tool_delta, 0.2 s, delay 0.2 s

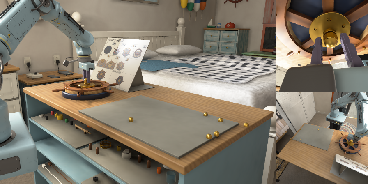R -266 257 1240, 0 100 0, 55 -1 -83, 34. Base. Camera 332, 0 25 97, 100 -1 0

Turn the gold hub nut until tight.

R487506499500499399500 B500500500
